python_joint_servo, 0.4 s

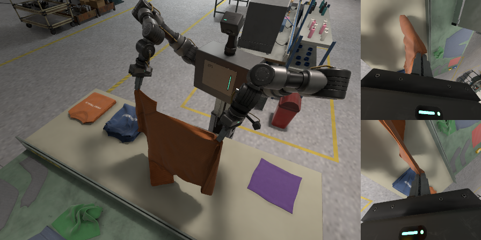R joints 143 31 -120 112 -73 20 -94, 527 -258 1405, 35 -7 -93, 92 -16 36, 3. L joints 140 41 -114 112 -70 21 65, 527 265 1406, 35 -14 -93, 92 -11 36, 2. Torso joints 937. Base. Camera 1011 454 2016, -53 -45 -72, -66 75 2
right.servo_j([2.500, 0.538, -2.086, 1.959, -1.275, 0.355, -1.646])
right.gripper.move(0.003)
left.servo_j([2.447, 0.721, -1.993, 1.960, -1.227, 0.375, 1.126])
left.gripper.move(0.002)
torso.move(0.937)
base.move(0.000, 0.000, 0.000)

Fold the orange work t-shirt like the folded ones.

right.servo_j([2.460, 0.572, -2.065, 2.086, -1.281, 0.420, -1.550])
right.gripper.move(0.004)
left.servo_j([2.409, 0.760, -1.977, 2.092, -1.244, 0.435, 1.211])
